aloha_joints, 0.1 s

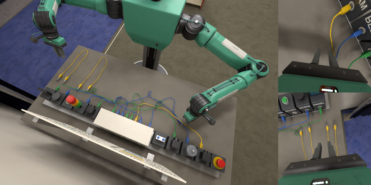R joints 98 86 -84 122 90 -90 36, 471 -443 193, 25 1 -97, 0 -100 -1, 21. L joints 64 73 -69 116 66 -90 91, 522 436 47, 17 20 -97, 76 -65 0, 28. Torso joints 568. Base. Camera 784 187 819, -38 -13 -91, -37 93 2
[1.109, 1.267, -1.196, 2.021, 1.156, -1.575, 1.596, 0.25, 1.718, 1.505, -1.468, 2.137, 1.567, -1.564, 0.633, 0.19, 0.568, 0.000, 0.000, 0.000]

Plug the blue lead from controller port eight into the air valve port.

[1.087, 1.247, -1.208, 2.002, 1.130, -1.549, 1.596, 0.25, 1.717, 1.505, -1.469, 2.137, 1.566, -1.564, 0.633, 0.19, 0.568, 0.000, 0.000, 0.000]
